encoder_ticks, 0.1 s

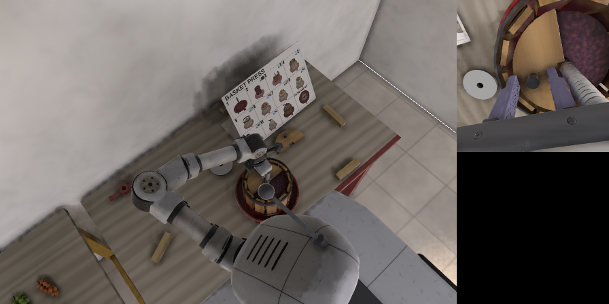R joints -22 104 103 128 87 67 -10, 535 -255 909, -1 -8 -100, -100 6 0, 40. Torso joints 685. Base. Camera 143 94 2147, 38 -23 -90, -63 -77 -8
1792,3234,3222,3499,3038,2806,1937,40,685,0,0,2048

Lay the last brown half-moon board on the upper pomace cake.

1789,3240,3211,3501,3025,2812,1940,40,686,0,0,2048
